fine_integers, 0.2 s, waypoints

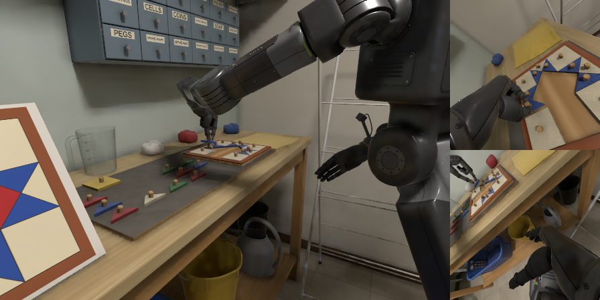R 255 -9 -9, -21 87 -45, 91 0 -42, 96, tips 15 -12 123, 21 106 124, 4 106 125, -13 107 122, -28 104 102. L 599 294 77, -1 0 -100, -60 80 0, 1, tips 15 -35 125, 16 -58 126, 6 -44 69, -10 -41 61, -22 -40 55. Base. Camera -390 665 305, 88 -39 -26, -41 -91 -1
25533,-853,-900,-16476,-12625,-5258,9600,1494,-1197,12309,2112,10565,12424,394,10619,12530,-1255,10669,12162,-2816,10436,10223,59858,29426,7653,9866,-29756,9,69,1508,-3486,12490,1596,-5756,12623,634,-4353,6876,-963,-4118,6070,-2164,-4006,5534,0,0,0

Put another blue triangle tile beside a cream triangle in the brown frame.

25524,-834,-897,-16471,-12631,-5259,9600,1493,-1193,12310,2112,10562,12425,393,10616,12531,-1256,10666,12164,-2816,10434,10224,60338,28890,6103,9421,-29954,-21,0,1502,-4151,12269,1673,-5202,12378,625,-4342,6933,-967,-4128,6046,-2143,-4011,5543,-6,-9,4
